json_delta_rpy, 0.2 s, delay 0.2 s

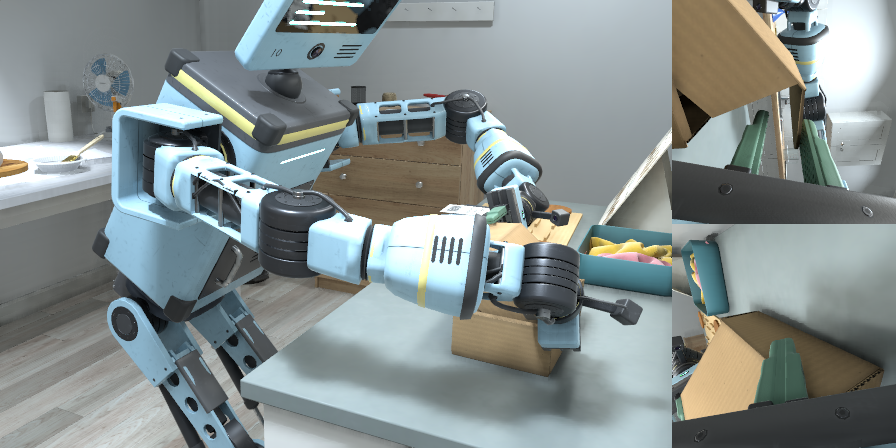R 694 -173 63, 6 82 -57, 17 -57 -80, 0. L 545 -18 138, -6 -100 0, -29 1 96, 30. Base. Camera 780 -1100 447, -42 87 -27, 90 44 1

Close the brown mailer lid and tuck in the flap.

{"right": {"grip": 0.03}, "left": {"position": {"x": -1.8, "y": 18.2, "z": 4.3}}}
